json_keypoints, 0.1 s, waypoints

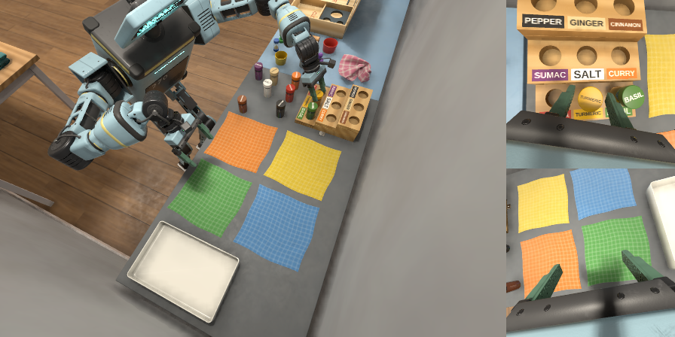R 568 -217 203, 48 13 -87, 26 -97 0, 110. L 716 342 89, 47 0 -88, 0 -100 0, 56. Base. Camera 1007 -425 927, -31 32 -89, 78 63 -4
{"right": {"points": [510.2, -232.8, 307.1, 551.2, -154.4, 203.1, 585.1, -280.0, 203.2]}, "left": {"points": [659.5, 341.7, 195.3, 716.0, 303.8, 89.3, 716.0, 380.0, 89.5]}, "base": [0.0, 0.0, 0.000]}

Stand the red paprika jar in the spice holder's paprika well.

{"right": {"points": [511.1, -232.1, 307.5, 551.5, -153.9, 203.2, 585.1, -279.5, 203.1]}, "left": {"points": [634.0, 335.5, 235.1, 690.3, 295.5, 129.2, 690.4, 375.7, 129.2]}}
